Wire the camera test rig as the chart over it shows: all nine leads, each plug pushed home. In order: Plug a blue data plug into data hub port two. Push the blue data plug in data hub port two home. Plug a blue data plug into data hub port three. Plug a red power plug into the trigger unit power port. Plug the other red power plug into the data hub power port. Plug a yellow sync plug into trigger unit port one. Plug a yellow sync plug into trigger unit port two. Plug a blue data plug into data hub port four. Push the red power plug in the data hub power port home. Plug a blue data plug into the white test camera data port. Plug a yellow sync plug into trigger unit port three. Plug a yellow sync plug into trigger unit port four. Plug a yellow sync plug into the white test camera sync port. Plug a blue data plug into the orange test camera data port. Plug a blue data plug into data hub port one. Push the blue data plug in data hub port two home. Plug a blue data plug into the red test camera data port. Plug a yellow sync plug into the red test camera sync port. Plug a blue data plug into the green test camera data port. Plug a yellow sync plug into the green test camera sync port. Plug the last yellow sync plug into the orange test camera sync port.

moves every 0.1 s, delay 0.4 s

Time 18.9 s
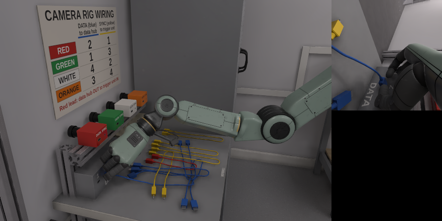C521 R458615416435574515471494404012t526533628i525576631m508553576r487551567e585585435

R534491513495503486500i500501500
R535494514495503485500
R535496514494504484500r500500501
R536499514494504484500
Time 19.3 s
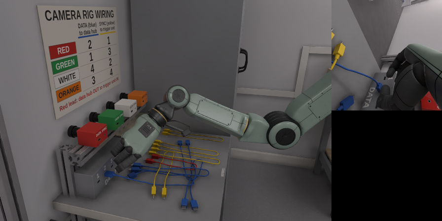C521 R469609417440579514470494405010t523535628i524577631m508551586r487548577e590590436

R536500514495504484500
R536501515495504484500
R535504514496504484500
R535508514496504484500
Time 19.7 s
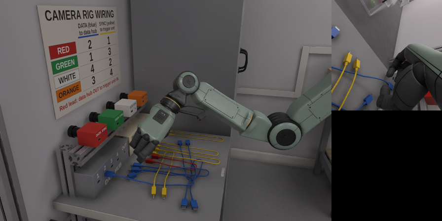C521 R486606422459591509463493407011t523535628i524578631m508552589r487548579e593592439

R534512513496504484500
R531514512496503485500
R519509508498502491500
hold
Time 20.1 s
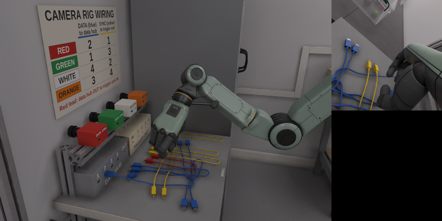C521 R502607428480598505456495410011t523535628i524578631m508552589r487548580e596594443

R501500500
hold
Ri503493502
Ri503492502
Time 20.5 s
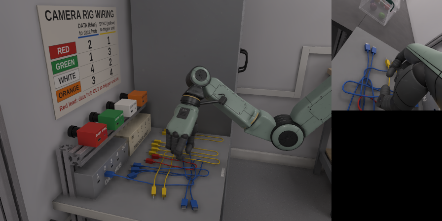C521 R516612433499600500452499412011t523535628i524578631m508552589r487548580e600597446

Ri503501504
Ri501506504
Ri501508505
Ri500505504
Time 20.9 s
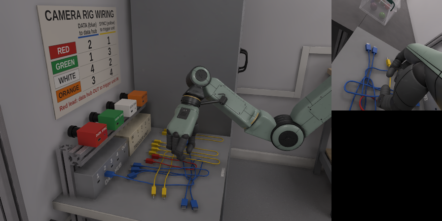C521 R516612433500600500452500413010t523535628i524577631m508552589r487548580e600597446

R500500500i500504503
Ri500504503
Ri500504503
Ri500504503
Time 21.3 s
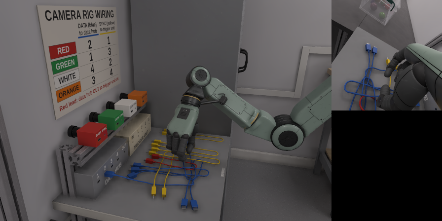C521 R516612433500600500452500413011t523535628i527578636m508552589r487548580e600597446

Ri500504503
Ri500504503
Ri500504503
R500502499i500504502
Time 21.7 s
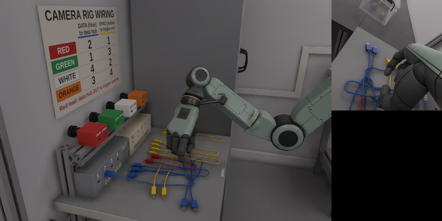C521 R516612433500600500452500413014t523535628i527584641m508552589r487548580e600597446

R498511497i500505502
R496520494i500505502
R495524492i500505502
R496523493i500504502
R498520496i500504502
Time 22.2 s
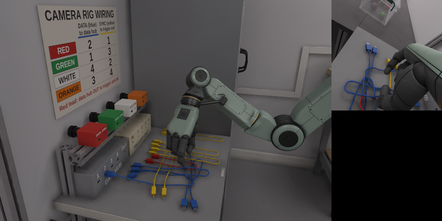C521 R516613433500600500452500412017t523535628i527591646m508552589r487548580e600597446

R501516499i500505501
R505509499i500505501
R509505497i500506501
R510505496
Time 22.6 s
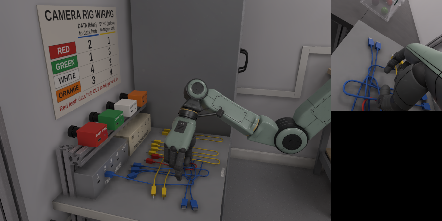C521 R514623430500600500452500412021t523535628i527597648m508552589r487548580e602598444

R511505496i503503501
R512505495501499498500i504502501
R512505495i505500502
R512505496i505498502
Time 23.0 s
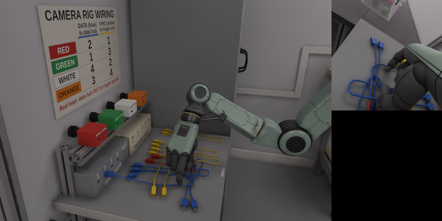C521 R516625429499600499451499413023t523535628i526602649m508552589r487548580e605600443

R512505496i504495501
Ri502492500
Ri500492499
R503505499i499493499
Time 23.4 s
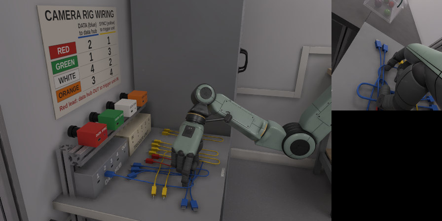C521 R520625427499600499451498413025t523535628i528606651m508552589r487548580e608603443

Ri498492499
Ri498490499
Ri499489499
Ri500488500
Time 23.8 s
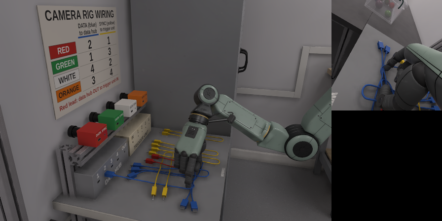C521 R522625426499600498451498413024t523535628i528605650m508552589r487548580e610604442

Ri502490501
Ri503491502
Ri504493502
Ri504495502
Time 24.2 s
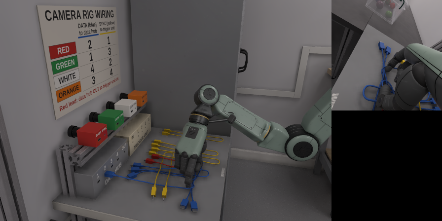C521 R522625426499600499451498413023t523535628i526602649m508552589r487548580e610604442

Ri504498501
Ri502500500
Ri501502498
Ri499506497
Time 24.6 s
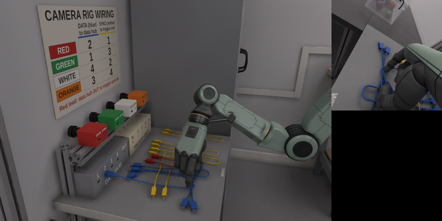C521 R522625426499600498451498413022t523535628i528601651m508552589r487548580e610604442

Ri497508497
R502502499i496506498
R500498498i496505500
R502497495i498499502
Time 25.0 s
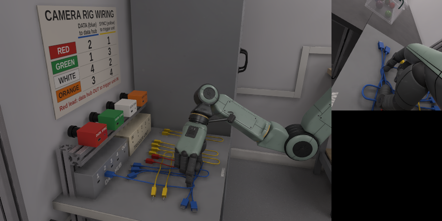C521 R522625427499600498451498413023t523535628i529602650m508552589r487548580e610604442

R506497494i501496502
R506499496i503496501
hold
Ri503497500
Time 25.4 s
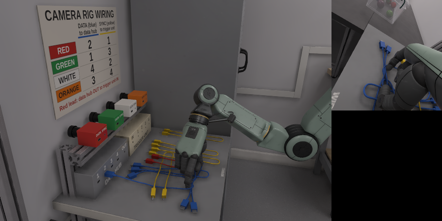C521 R523625426500600500452500412026t523535628i524608648m508552589r487548580e610604442

hold
R502500500
hold
hold
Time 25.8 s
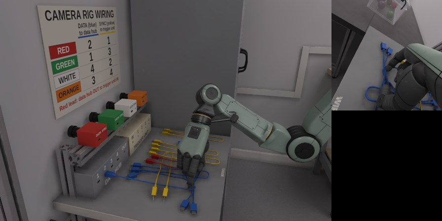C521 R524625425500600500451500413024t523535628i525605649m508552589r487548580e611604441

hold
hold
hold
hold
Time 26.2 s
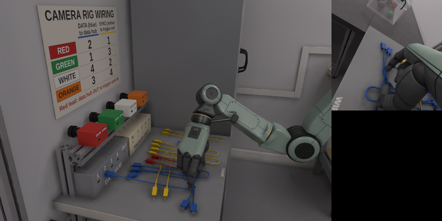C521 R524625425500600500451500413024t523535628i526605649m508552589r487548580e611605441

R504500499
R507500499
R509501499
R509501499
hold
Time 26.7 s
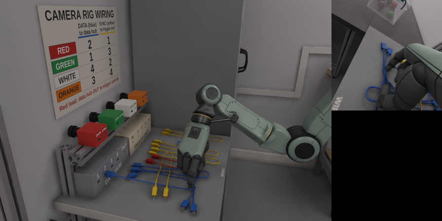C521 R524625425500600500451500413024t523535628i526605649m508552589r487548580e611605441

hold
hold
hold
hold
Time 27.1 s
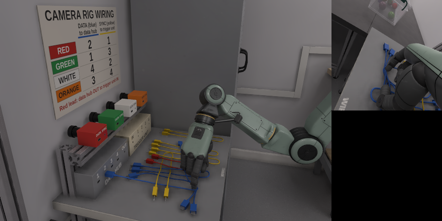C521 R527625424500600500451500413025t523535628i525606649m508552589r487548580e613606440

hold
R504500499
R507500499
R508501499
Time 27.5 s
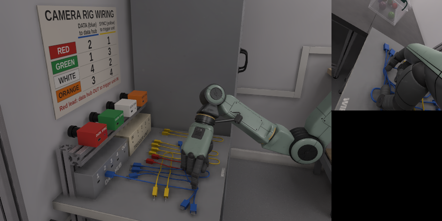C521 R527625424500600500451500413025t523535628i525605649m508552589r487548580e614606440

R507501499
hold
hold
hold
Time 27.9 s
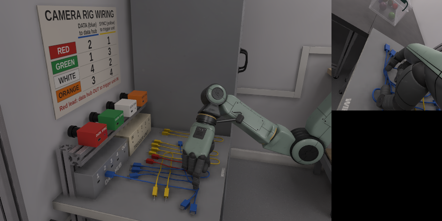C521 R528624424500600500451500413025t523535628i525606649m508552589r487548580e614606440

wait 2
R506501499
R509501498
R510501498
R509501499
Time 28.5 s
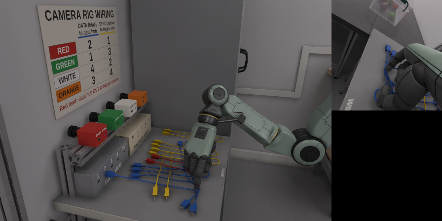C521 R529624424499600500451500413025t523535628i525606649m508552589r487548580e615607440

R507501499
hold
hold
hold
